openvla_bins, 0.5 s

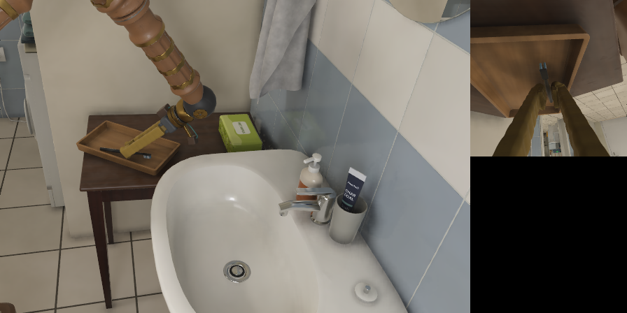R -339 -26 1422, -75 41 52, -25 55 -79, 10. Camera 1539, 9 -80 -59

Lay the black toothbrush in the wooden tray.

129 131 130 129 124 133 0
